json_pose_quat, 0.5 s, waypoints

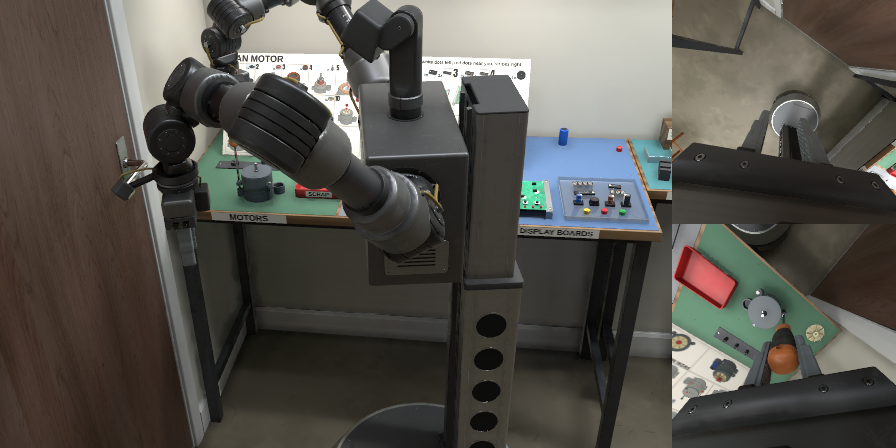R 449 -441 222, 0 0 -100, 75 67 0, 31. L 428 280 302, 0 0 -100, 13 -99 0, 39. Base. Camera 165 1321 962, 2 -86 -51, -100 1 -4
{"right": {"position": [0.449, -0.441, 0.222], "rotation": [0.001, -0.409, -0.912, -0.001], "gripper": 0.031}, "left": {"position": [0.428, 0.280, 0.302], "rotation": [0.002, 0.998, 0.063, -0.001], "gripper": 0.039}, "base": [0.000, 0.000, 0.000]}

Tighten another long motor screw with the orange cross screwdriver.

{"right": {"position": [0.449, -0.442, 0.220], "rotation": [0.002, -0.829, -0.559, 0.000], "gripper": 0.022}, "left": {"rotation": [0.000, 0.998, 0.064, -0.001]}, "base": [0.000, 0.000, 0.001]}
